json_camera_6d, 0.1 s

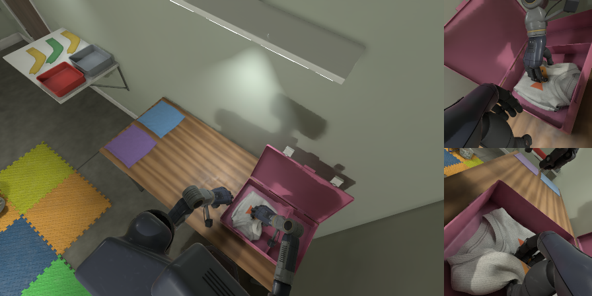R 183 366 1110, -9 46 88, -74 -62 25, 34, tips 15 24 123, 21 72 125, 4 74 125, -13 72 121, -28 73 109. L -1 261 1006, -4 47 88, -95 27 -18, 38, tips 15 -20 124, 21 -73 126, 4 -73 125, -13 -74 122, -27 -76 110. Base. Camera 1161, 6 -49 -87
{"right": {"position": [0.183, 0.366, 1.110], "rotation": [-0.668, 0.632, -0.394, -0.739, -0.625, 0.251], "gripper": 0.034, "thumb": [0.015, 0.024, 0.123], "index": [0.021, 0.072, 0.125], "middle": [0.004, 0.074, 0.125], "ring": [-0.013, 0.072, 0.121], "little": [-0.028, 0.073, 0.109]}, "left": {"position": [-0.001, 0.261, 1.006], "rotation": [0.323, 0.843, -0.431, -0.946, 0.270, -0.180], "gripper": 0.038, "thumb": [0.015, -0.020, 0.124], "index": [0.021, -0.073, 0.126], "middle": [0.004, -0.073, 0.125], "ring": [-0.013, -0.074, 0.122], "little": [-0.027, -0.076, 0.110]}, "base": [0.000, 0.000, 0.000]}

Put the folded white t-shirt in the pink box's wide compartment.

{"right": {"position": [0.179, 0.364, 1.111], "rotation": [-0.668, 0.632, -0.393, -0.739, -0.625, 0.250], "gripper": 0.035, "thumb": [0.015, 0.022, 0.124], "index": [0.021, 0.072, 0.125], "middle": [0.004, 0.073, 0.125], "ring": [-0.013, 0.069, 0.121], "little": [-0.028, 0.070, 0.109]}, "left": {"position": [-0.001, 0.261, 1.006], "rotation": [0.323, 0.842, -0.431, -0.946, 0.270, -0.180], "gripper": 0.038, "thumb": [0.015, -0.020, 0.124], "index": [0.021, -0.073, 0.125], "middle": [0.004, -0.074, 0.125], "ring": [-0.013, -0.074, 0.122], "little": [-0.027, -0.076, 0.110]}, "base": [0.000, 0.000, 0.000]}
